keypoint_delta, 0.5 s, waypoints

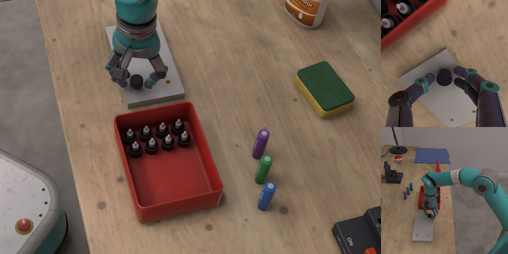R -30 793 640, 0 100 0, -98 0 22, 27, tips 0 -21 123, 10 20 123, -10 20 123. Camera 832, 6 82 57, 100 -8 0

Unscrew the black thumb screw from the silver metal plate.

R500500500501501490499501512t500500500i500500500m500500500
